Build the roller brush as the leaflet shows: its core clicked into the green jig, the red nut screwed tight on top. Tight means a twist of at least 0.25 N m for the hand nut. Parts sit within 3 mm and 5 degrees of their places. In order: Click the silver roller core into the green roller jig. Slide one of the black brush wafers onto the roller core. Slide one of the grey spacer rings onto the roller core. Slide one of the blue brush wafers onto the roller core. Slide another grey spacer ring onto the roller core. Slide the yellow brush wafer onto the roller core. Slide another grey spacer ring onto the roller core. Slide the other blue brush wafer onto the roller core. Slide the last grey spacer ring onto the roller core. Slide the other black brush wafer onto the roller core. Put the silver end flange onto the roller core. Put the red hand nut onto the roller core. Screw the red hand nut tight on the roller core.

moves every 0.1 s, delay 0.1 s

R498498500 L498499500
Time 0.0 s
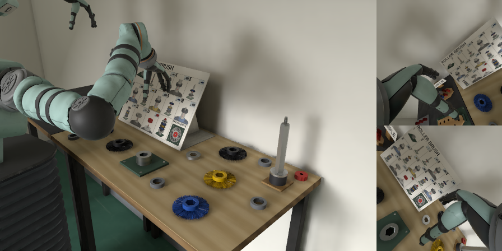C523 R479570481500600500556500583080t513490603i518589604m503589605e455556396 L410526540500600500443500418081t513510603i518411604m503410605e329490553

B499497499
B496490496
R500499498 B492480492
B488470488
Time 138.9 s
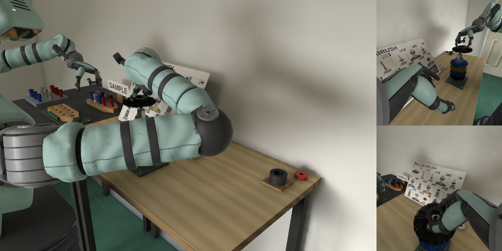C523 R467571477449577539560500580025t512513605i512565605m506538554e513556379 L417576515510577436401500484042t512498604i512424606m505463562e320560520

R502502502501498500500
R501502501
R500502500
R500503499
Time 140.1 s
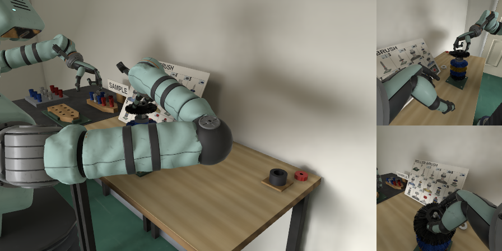C523 R468577478448576538559500581025t512513605i512565605m506538554e513561379 L417576515510577436401500484042t512498604i512424606m505463562e320560520

R500502498
hold
R499499499
hold
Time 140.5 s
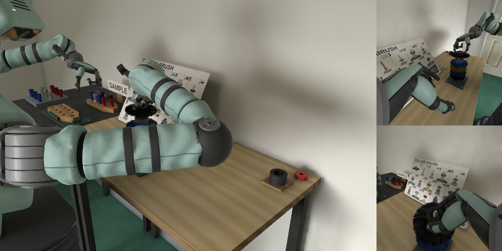C523 R468579478448576538559500581025t512513605i512565605m506538554e513562379 L417576515510577436401500484042t512498604i512424606m505463562e320560520

hold
R500502498
R500506498
R500507499
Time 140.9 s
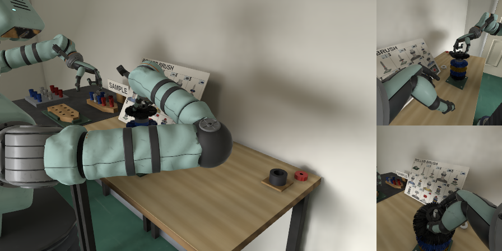C523 R468580478448576538559499581025t513513605i512565605m506538554e513562379 L417576515510577436401500484042t512498604i512424606m505463562e320560520

R500508499
R500506498
R500503498
hold
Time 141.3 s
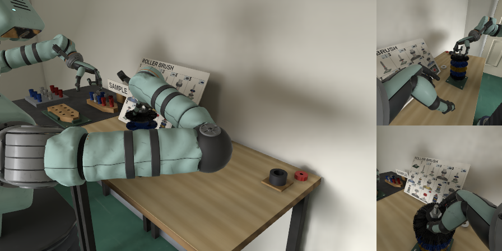C523 R467583478448576538559500581025t513513605i512565605m506538554e513565379 L417576515510577436401500484042t512498604i512424606m505463562e320560520

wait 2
Rt500504500i501496500
R500499498t499500500i500499500
Rt500499500i500501500
Rt500498500i500502500
R503497496t500498500i500502500
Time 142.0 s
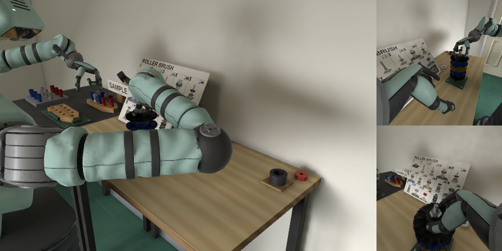C523 R468584478448576538559500581027t513512605i512566605m506538554e513565379 L417576515510577436401500484042t512498604i512424606m505463562e320560520

R508495493t500497500i500503500
R514492489t500492500i500508500m500499503
R520492486t500498500i500502500m500499506
R526497487500499500500t499494500i500505500m500499506
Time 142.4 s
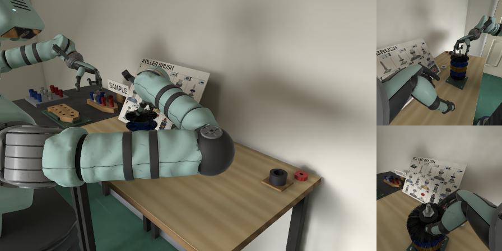C523 R472582475448576538559499581035t513507605i512572606m506537555e514564374 L417576515510576436401500484042t512498604i512424606m505463562e320560520

R530504492500498500500m500500505
R532513499500497500500t500495500i500505500
R533521506500497500500
R533527510500497500500t500498500i500502500m499500501
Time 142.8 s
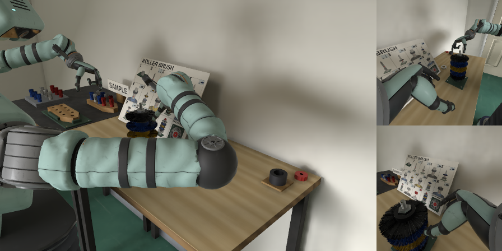C523 R486586473447576536556500583041t513502605i512576606m506537561e514565367 L417576515510577437401500484042t512498604i512424606m505463562e320560520

R532530512500497500500t500498500i500502500
R533530512500497499500
R533530512500497499500t500499500i500502500
R533530512500497500500
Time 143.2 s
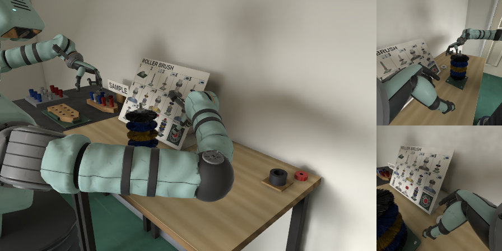C523 R501599479445576533551500586045t513500605i512579606m505537562e513574370 L417576515510577437401500484042t512498604i512424606m505463562e320560520

R532530512500497500500t500499500
R529526511501497499500
R524522509501498499500
R516515506500498499500
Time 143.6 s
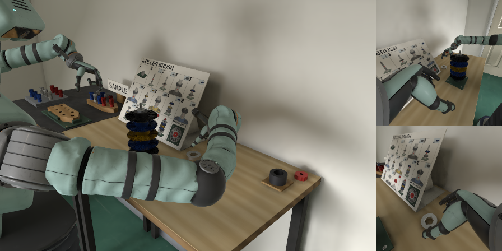C523 R515612485442576530547500588047t513499605i512580606m505537562e511583378 L417576515510577437401500484042t512498604i512424606m505463562e320560520

R509508504
R504503502
R501500500
hold
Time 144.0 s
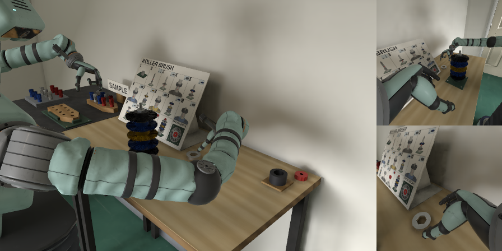C523 R519617486442576529545500589047t513499605i512580606m505537562e509586383 L417576515510577437401500484042t512498604i512424606m505463562e320560520

hold
hold
R496502501
R492507503
R488513505
